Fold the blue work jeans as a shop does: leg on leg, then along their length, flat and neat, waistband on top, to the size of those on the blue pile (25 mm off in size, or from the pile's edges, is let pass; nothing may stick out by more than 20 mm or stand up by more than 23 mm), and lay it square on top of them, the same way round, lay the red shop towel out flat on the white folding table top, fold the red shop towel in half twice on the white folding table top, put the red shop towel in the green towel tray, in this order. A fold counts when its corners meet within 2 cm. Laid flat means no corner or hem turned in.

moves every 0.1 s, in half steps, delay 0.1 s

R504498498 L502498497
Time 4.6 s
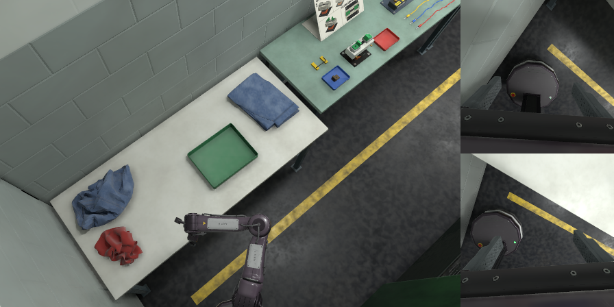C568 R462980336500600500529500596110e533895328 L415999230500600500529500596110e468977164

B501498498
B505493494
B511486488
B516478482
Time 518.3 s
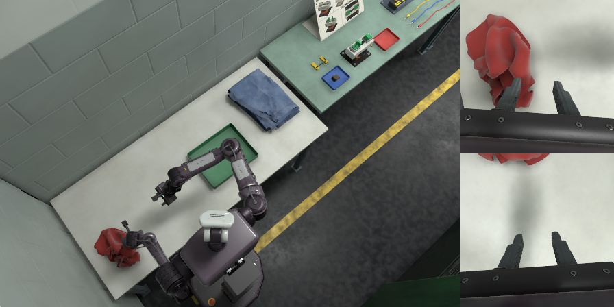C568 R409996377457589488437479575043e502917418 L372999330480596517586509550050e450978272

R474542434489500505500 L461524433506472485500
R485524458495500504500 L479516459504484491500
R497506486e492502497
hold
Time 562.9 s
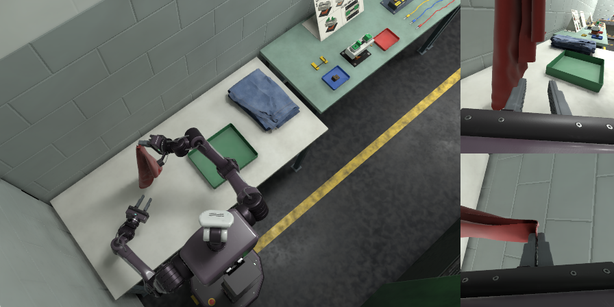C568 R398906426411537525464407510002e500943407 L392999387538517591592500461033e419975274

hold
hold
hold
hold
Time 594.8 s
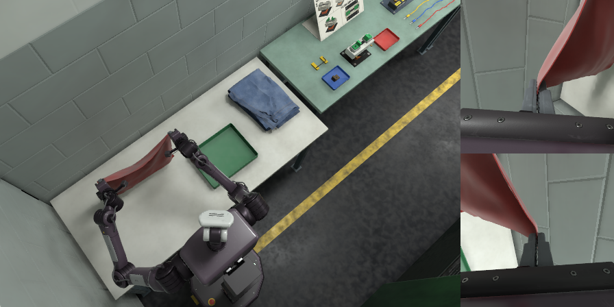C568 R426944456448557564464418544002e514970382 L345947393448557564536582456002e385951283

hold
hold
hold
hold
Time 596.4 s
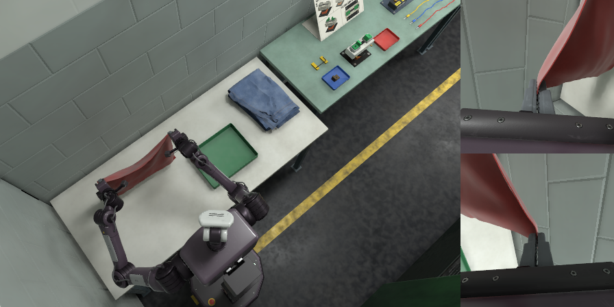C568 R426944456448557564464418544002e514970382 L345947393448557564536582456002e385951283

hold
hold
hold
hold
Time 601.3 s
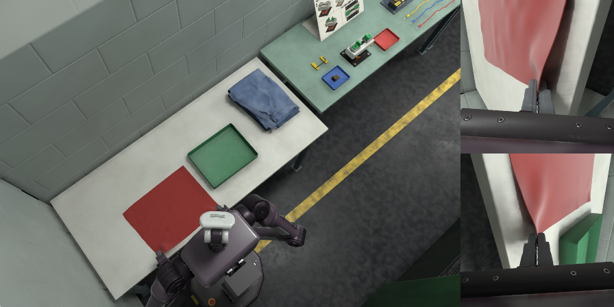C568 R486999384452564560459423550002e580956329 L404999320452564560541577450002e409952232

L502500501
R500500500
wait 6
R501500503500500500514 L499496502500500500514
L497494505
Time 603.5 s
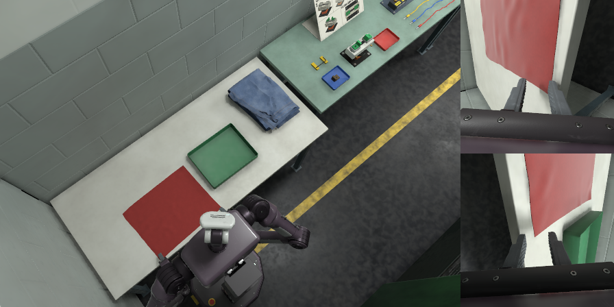C568 R492999377452564560459423550034e583950326 L409999314452564560541577451034e410949228

R505466496490500490500 L503462495487500491500
R503460499488500489500 L502458501488500489500
R502456501488500489500 L502456501490500490500
R503460499488500492500 L502458501490500493500
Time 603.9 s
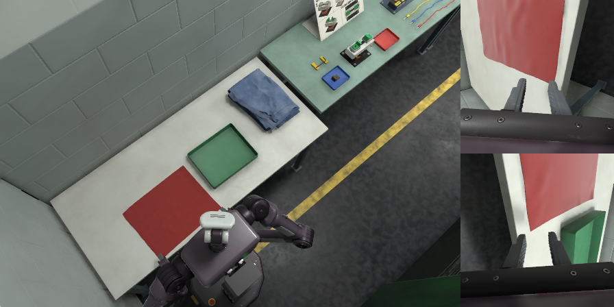C568 R494999376457572554454431556034e587946326 L410999312457572554546569444034e403941227

R503476499493500496500 L502474501493500496500
hold
L500498500
hold
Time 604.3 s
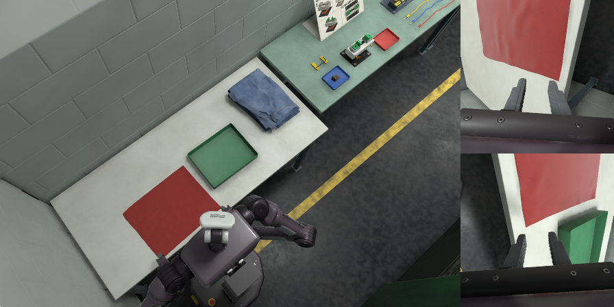C568 R494999376460577550451436559034e589943326 L411999312459576550548565441034e399936226

hold
hold
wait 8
R476488525493500496503 L482490526493500493503
R450478548488500489500 L464480550486500488500
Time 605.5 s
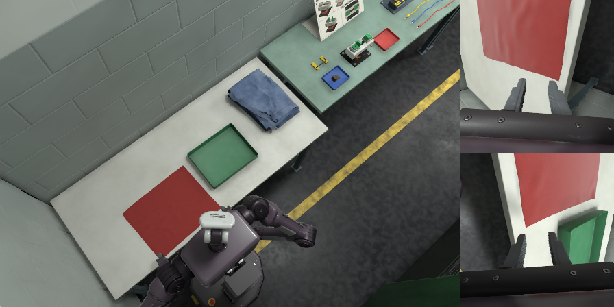C568 R492999378461578549451437560034e588945327 L409999314461578549550562440034e398935227

R445476557485500487500 L455478556486500488500
R452478552483500489500 L455482552486500488500
R456478547487500491503 L460482545486502488495
R461480544490500490495e442556521 L463480540488502489500
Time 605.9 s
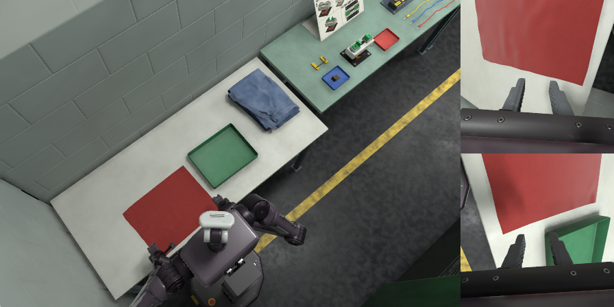C568 R481999389467585540446448566037e580956330 L400999325467585541554552434037e392931231

R464480543490500490500 L463480540488500492500
R458480544487500491500 L460482541487500491505
R451484547487500491505 L456488543486500488500
R446490551488500489500 L453492548486500488500
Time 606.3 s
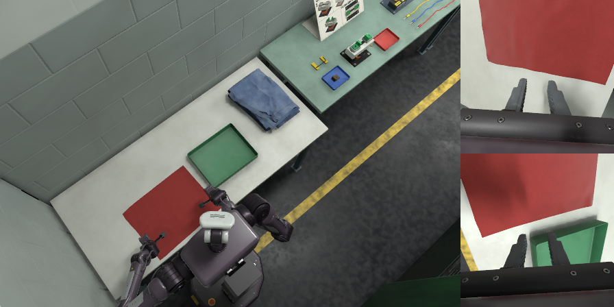C568 R472999398474591532442458570032e566968336 L391999334473590533557543430032e389934236

R445496557486498488500 L449498557485500487500
R442502564485498487500 L447504563482498488500
R437510571485498487500 L448510566482498488500
R437514575486498488500 L446512565485498487500
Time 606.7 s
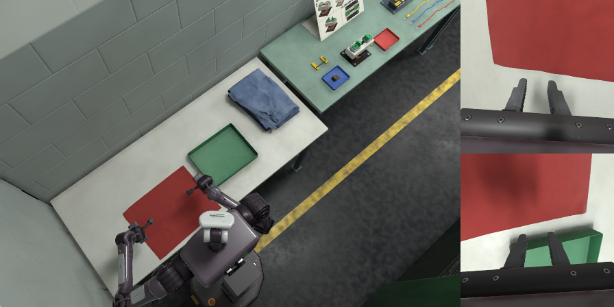C568 R458999412483596522438472574032e544977347 L378999347482596522562529427032e389949253

R441516573485500490500 L446512562485500487500e480502612
R443514573485500490500 L444510561485500487500e475482619
R442510572486498488500 L443508563483498489500
R446508565486498488500 L452506560485498490500
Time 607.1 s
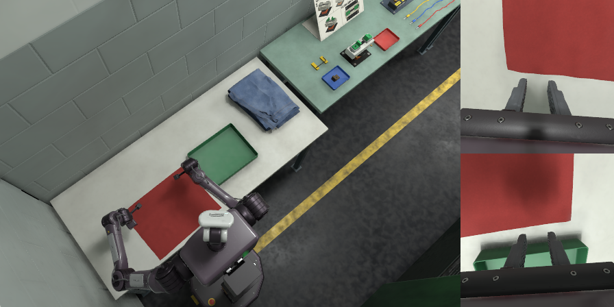C568 R444999429492599510436487576032e519977361 L365999362492599510564513425032e385951279

R456508557488498489500 L461504554488498489500e494454612
R465508549491498492500 L467506545490498490500e498440610
R476504532493500496500 L474500528493498496500
L492496509
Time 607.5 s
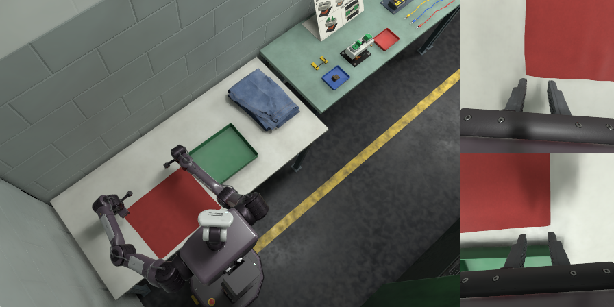C568 R434999442500600501434500575032e501968376 L356999374501600501566500425032e384942304

R501496498 L502496497499500502500
hold
R503498499
hold
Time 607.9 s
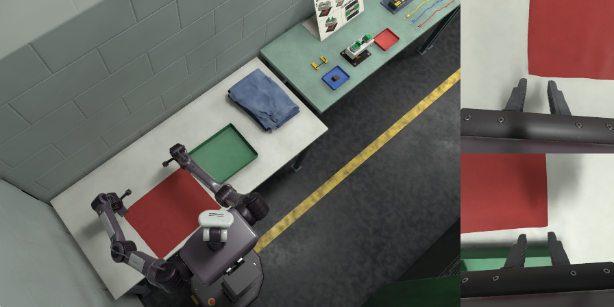C568 R433999442500600500434500575032e498966378 L355999374500600500566500425032e384940308

L503500499
R504500501 L504498498
hold
hold
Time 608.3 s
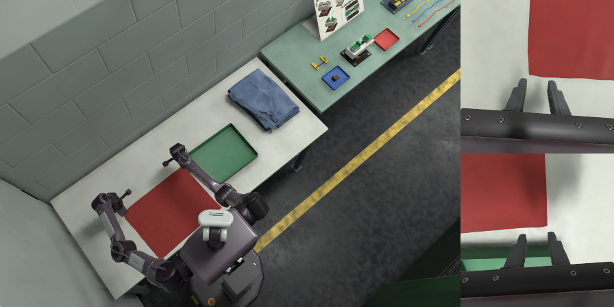C568 R433999442500600500434500575032e498966378 L355999375500600500566500425032e384940308

hold
R503498499
R503500499 L504500498
R503510499e491504506 L506510499e502506508
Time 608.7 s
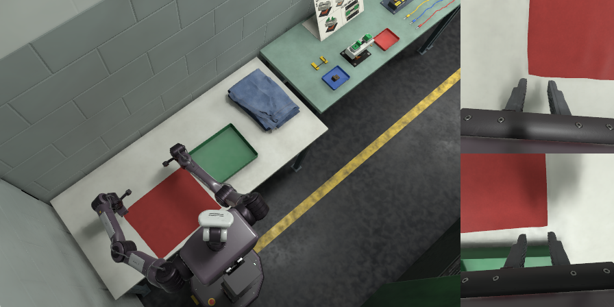C568 R433999442500600500434500575032e498966378 L355999374500600500566500425032e384940308

R503526499e491520506 L504524498e502522508
R501538498e492532504 L501538498e503534509
R503546499e494534505 L503548499e505540511
R503546499e494534505 L504544501e505538511
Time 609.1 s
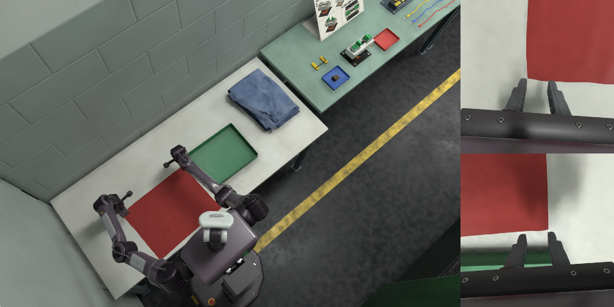C568 R433999442500600500434500575032e498971378 L355999374500600500566500425032e384945308

R504542498e494534505 L504538498e503538509
R504532498e494534505 L502530497e500536507
R504518498e496530507 L504518498e499528504
R501504498
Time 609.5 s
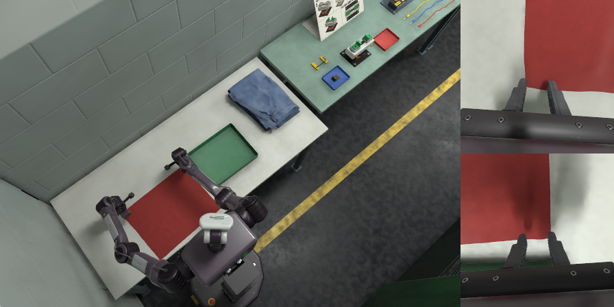C568 R433999442500600500434500576032e498980378 L355999374500600500566500425032e385954308

hold
L504498498
hold
hold
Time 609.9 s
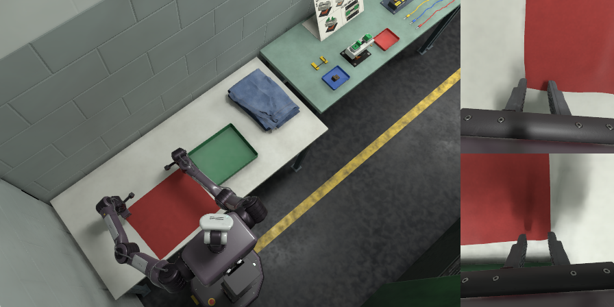C568 R433999442500600500434500575032e498982378 L355999375500600500566500425032e384956308

R502508497 L502508497
R502518497500498500500 L502516494
R502522497 L501520496
R501520498 L499520497
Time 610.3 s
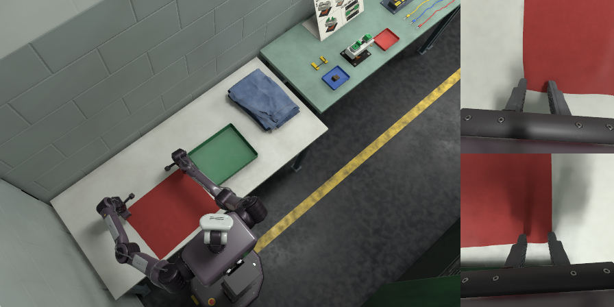C568 R433999442500600500434500575032e498982378 L355999374500600500566500425032e385956308

R503516499 L501516498
R503510499 L504510498
R503506499 L504506498
R503506499 L504506498
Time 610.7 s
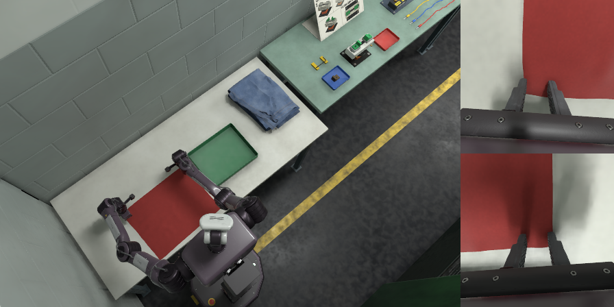C568 R433999442500600500434500575032e497981378 L355999374500600500566500425032e386957309

R503508499 L504506498
R504510498 L504506498
L504508498
R503510499498500499500
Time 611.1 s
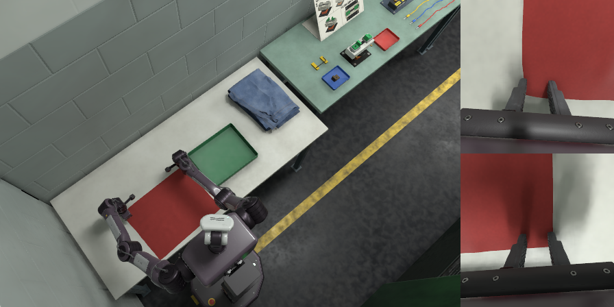C568 R433999442500600500434500575032e497981379 L355999374500600500566500425032e386957311

hold
hold
R505510496500500500490 L505508496500500500490
R506510495500500500490 L507508493500500500490
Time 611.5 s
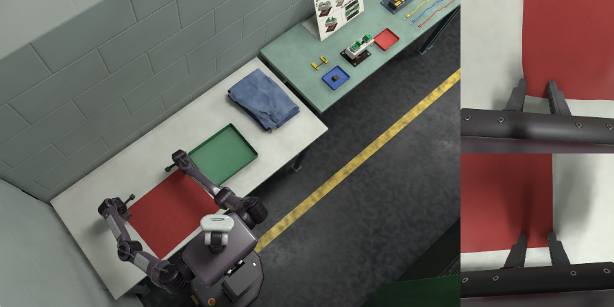C568 R433999442500600500434500575032e496980379 L355999374500600500566500425032e387957311

R506508495500500500490 L508506491500500500490
R507508493 L508506491
R508508491498500499490 L508506491
R507508493498500499490 L507506493500500500490
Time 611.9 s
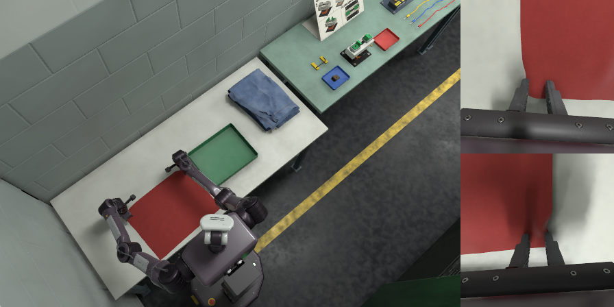C568 R433999442500600500434500575020e497981378 L356999374500600500566500425022e386957309

R507508493500500500490 L507506493500500500490
R507508493500500500493 L506506495500500500492
R507508493 L506506492
R507508493498500499494 L506506492500498500494
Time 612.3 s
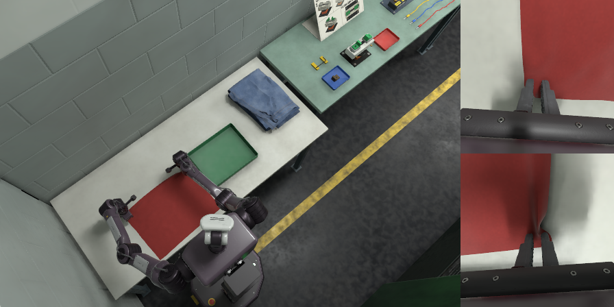C568 R434999441500600500434500575011e498982377 L356999373500600500566500424011e386958308

R510506492498500499494 L507504490500498500495
R510504492498500499495 L507504490
R509504494500500500495
R508504496500500500495 L504504491
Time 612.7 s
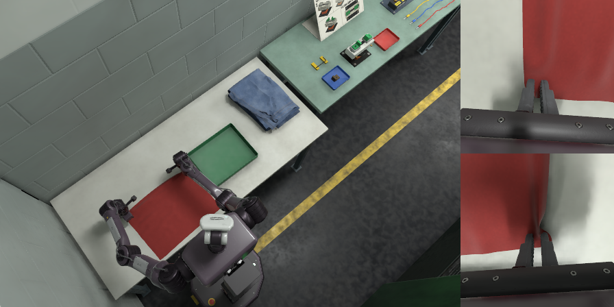C568 R434999440500600500434500575010e499983377 L357999372500600501566501425009e385959306

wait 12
R506502499 L503504495
R506500499 L503502495
R504500498 L503500495
R504498498 L502498497
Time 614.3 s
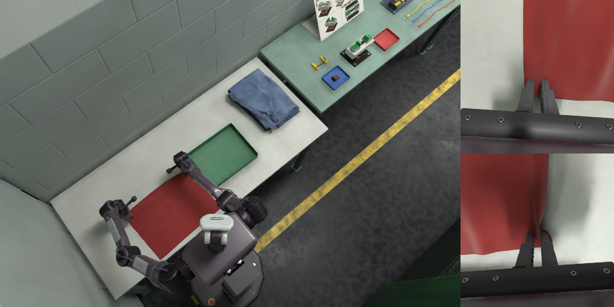C568 R435999440500600500434500575010e499983376 L357999372500600501566501425010e385959305

L502496497
R504496498 L502494497
R502494497 L502492497
R501494498
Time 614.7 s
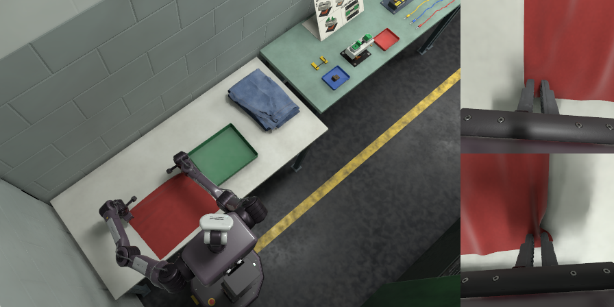C568 R435999439500600500434500575010e500984376 L357999372500600501566500425010e385959304

hold
hold
hold
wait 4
R503496495 L504496498
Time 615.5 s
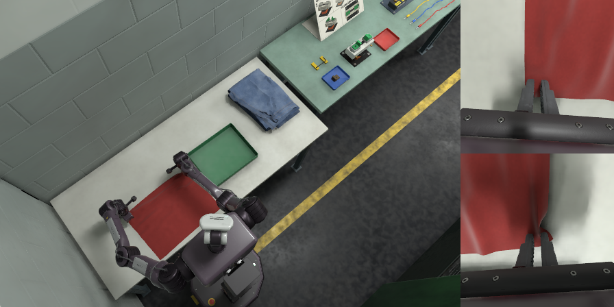C568 R435999439500600500434500575010e500984376 L357999372500600501566500425010e385959304

hold
L502496497
hold
hold
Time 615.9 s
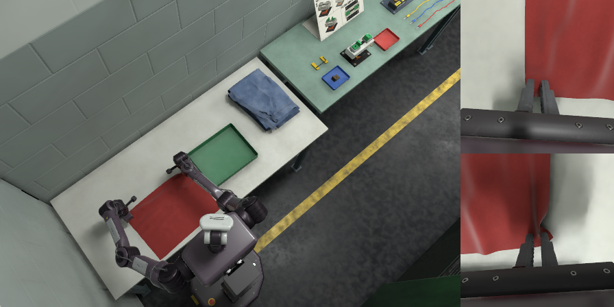C568 R435999439500600500434500575010e500984376 L357999371500600500566500425010e385959304

hold
R509494494 L507492493
R513486487 L512486486
R518476484 L516476480
R521466483 L518466476
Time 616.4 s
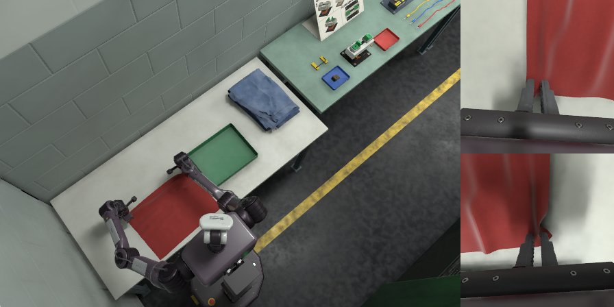C568 R436999438500600500434500575010e502985374 L358999370500600501566501425010e384959302

R523462480503500502500 L518462476503500502500e486494467
R525462478507500504500 L521462476505500506500e481488453
R525462474510500510500 L525462471509500508500e476482440
R525464471512500511500 L527462467512500511500e473474433
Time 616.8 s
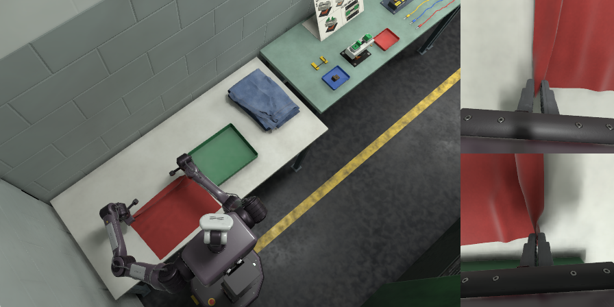C568 R441999434498600503434497575002e509989370 L362999365497600503566504425010e380958292

R526466469512500511500 L530464467514500512500e476466435
R526468472512500511500 L529468471512502511500e481466446
R518482484507500507500 L518482484507502504500
R508496496
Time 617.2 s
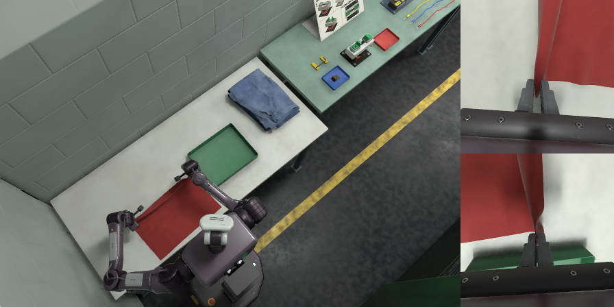C568 R446999427489599513435483574002e520993363 L368999358488598513565518426010e375952276

L502500501
hold
hold
hold
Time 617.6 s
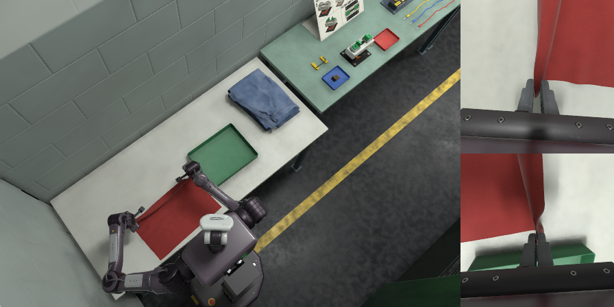C568 R446999427488598513435483574002e521994362 L368999358489598514565518426010e375951275

R505498496
hold
hold
hold
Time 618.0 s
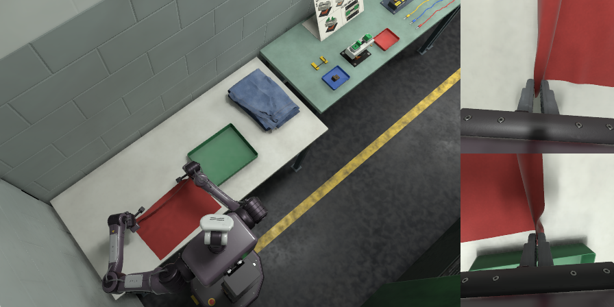C568 R447999426488598513435482574002e521994362 L369999358489598514565518426010e375951275

R503498499
hold
hold
hold
R516488484507500504500 L516488484505500506500
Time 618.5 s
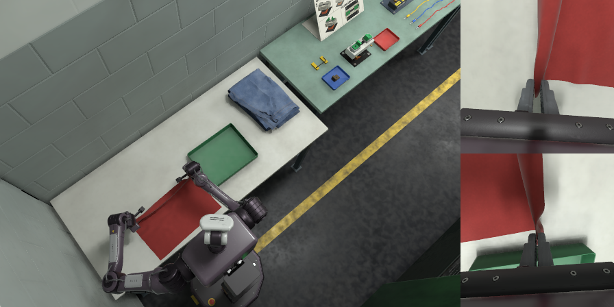C568 R447999426488598513435482574002e521994362 L368999358489598514565518426010e375951275

R530478470512500511500 L530480470512500511500
R539476461515500513500 L537480463515500513500
R539482461514500512500 L539484461514500512500
R536494461514500512500 L539490461514500512500
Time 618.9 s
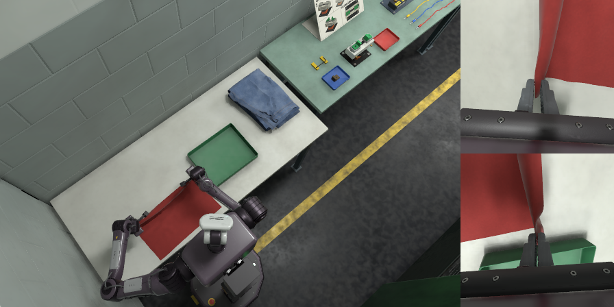C568 R452999421482596521436473572002e532995356 L373999353482596521563528427010e375949265

R536500461514500512500 L536496464514500512500
R537506463513500513500 L536502464514500512500
R537510463513500513500 L536508464514500512500
R537514463514500512500e565472450 L538516465514500512500
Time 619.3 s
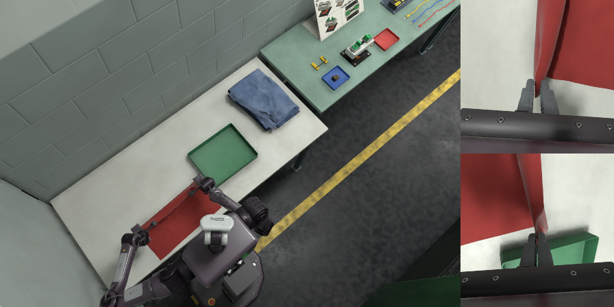C568 R460999412473591530439460569002e548993345 L381999344473591531560541431010e377945252

R536520464514500512500 L538520465514500512500
R532524466512500511500 L534520468514500512500
R527524470512500511500 L530520470512500511500
R526522472512500511500 L527522470512500511500
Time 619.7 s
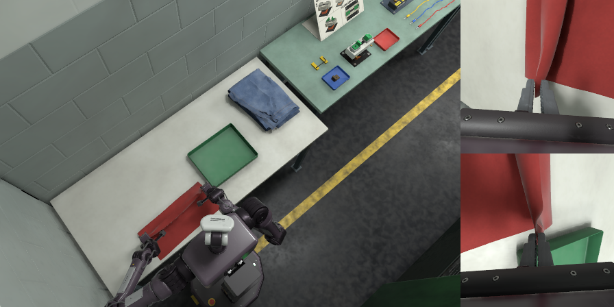C568 R467999404465585539443448564002e562986334 L389999337466585539556552436010e380940242

R526522472510500510500 L524526472513500509500
R526524472510500510500 L524526472514500512500
R525528474512500511500 L526528472514500512500
R521524476512500511500 L522524474513500513500
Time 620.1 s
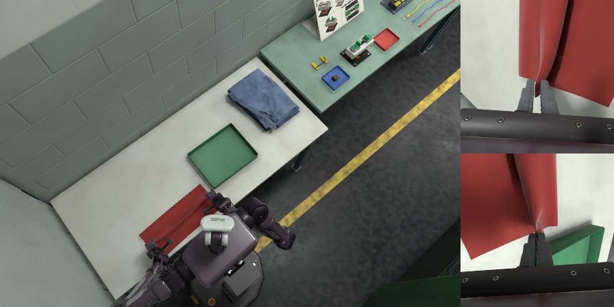C568 R473999397458578547449437558002e574976327 L396999329459578548551563441010e384946240

R512512486 L512512486
R505502496
R503500499500500500500
hold
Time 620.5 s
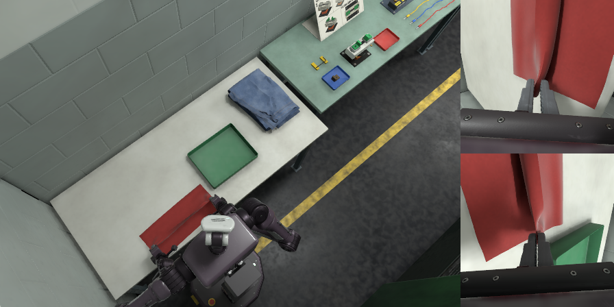C568 R475999394456574550451433555002e576974326 L398999326456574551548568444010e386950240

hold
hold
hold
R499500502
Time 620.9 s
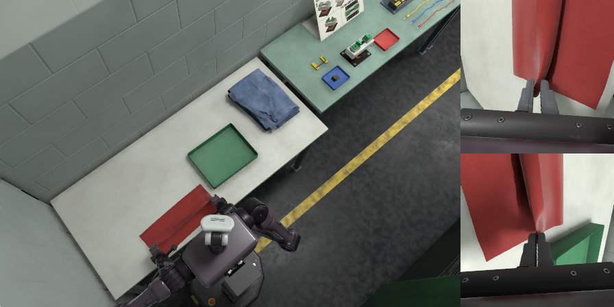C568 R475999394456574550451433555002e576974326 L398999327456574551548568444010e386950240

hold
hold
hold
hold
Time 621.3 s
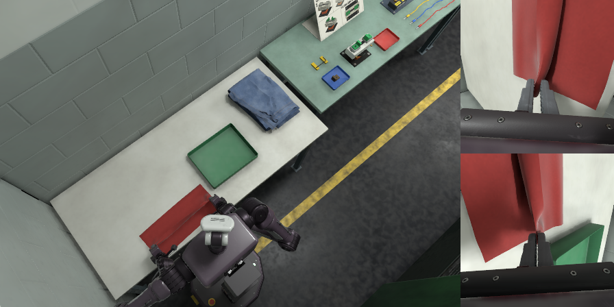C568 R475999395456574550451433555002e575974326 L398999327456574551548568444010e386950240

hold
hold
R517508485502498501500 L517508485502498501500
R531518473502496501500e523472487 L529516471502496501500
R530518474503498502500 L530514470503496502500e511526505
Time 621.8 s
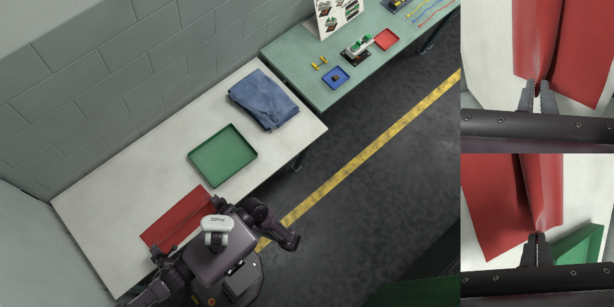C568 R476999394455574550451433555002e577973325 L399999326455573551549568445010e386951240

R524514482504500505500 L527510475502498504500
R520512485 L521510480502500504500
R520514485503500502500 L520514482503500502500
R521516483 L523514480
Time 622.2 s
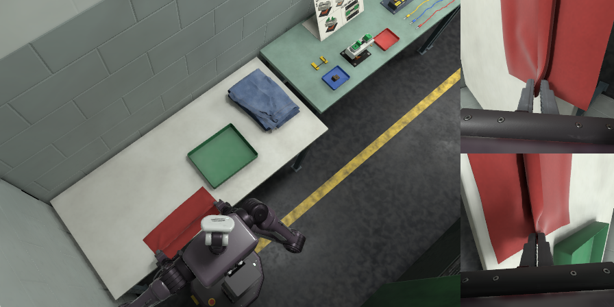C568 R482999389453572551452430553002e581968323 L404999320453571552548570447010e389956241

R521514480 L523512477
R516508484 L518510481
R512504489 L511506488
hold
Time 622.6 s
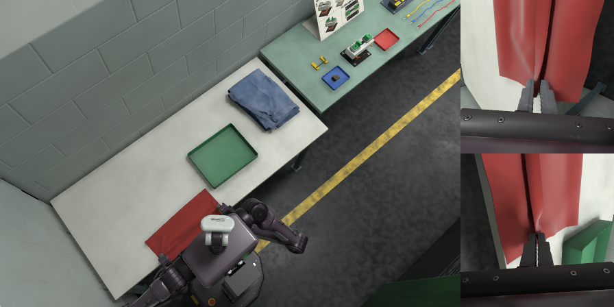C568 R486999385453571552452429552002e583965322 L409999316453570553548571448010e391959240

hold
hold
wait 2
R499502502
hold
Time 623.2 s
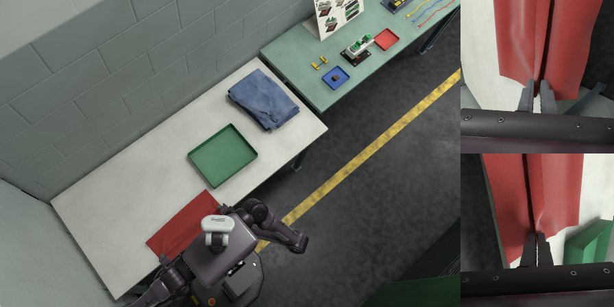C568 R486999384453571552452429552002e583965322 L409999315452570553548571448009e392959240

hold
hold
R497490505498502499500 L498496503497502498500
R493480510497504498500 L493484510495504497500
